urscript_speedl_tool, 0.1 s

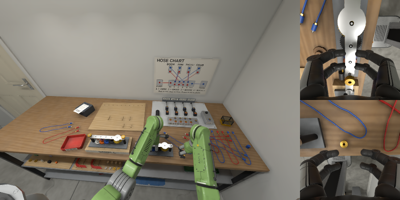R 249 715 302, -1 100 0, 100 1 -7, 47, tips 18 -32 131, 18 32 130, -18 32 130, -18 -32 130. L 26 712 366, 0 100 1, -7 1 -100, 18, tips 18 17 129, 18 -16 130, -18 -16 130, -18 17 130. Base. Camera 778, 0 63 77, 100 0 0

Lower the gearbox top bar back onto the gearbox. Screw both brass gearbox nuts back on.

speedl(in_tool([0.007, -0.025, -0.012, 0.00, 0.00, 0.00]), a=5) # right
rq_move(170) # right
set_thumb([0.000, 0.041, 0.000]) # right
set_index([0.000, -0.046, 0.000]) # right
set_middle([0.000, -0.052, 0.000]) # right
set_ring([0.000, 0.052, 0.000]) # right
speedl(in_tool([0.000, 0.000, 0.000, 0.00, 0.00, 0.00]), a=5) # left
rq_move(249) # left
set_thumb([-0.010, 0.060, 0.040]) # left
set_index([0.020, -0.100, 0.080]) # left
set_middle([0.020, -0.100, 0.080]) # left
set_ring([0.020, 0.110, 0.070]) # left
set_base([0.000, 0.000, 0.00])
